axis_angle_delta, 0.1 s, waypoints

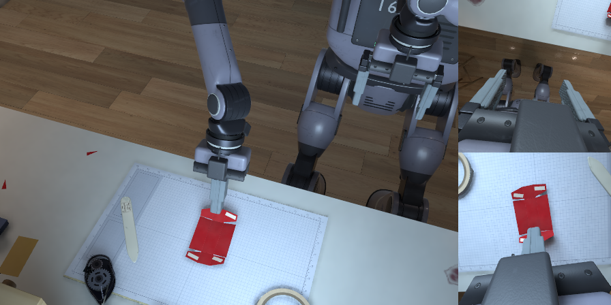R 566 -271 58, 41 3 -91, 8 -100 0, 0. L 403 -19 260, 0 0 -100, 0 -100 0, 94. Camera 1044 -86 795, -62 -21 -75, -33 94 1

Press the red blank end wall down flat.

right position: -0.4 -0.1 -2.7; rotation: 0.45 0.53 0.72 0.3
left position: 0.0 0.0 0.0
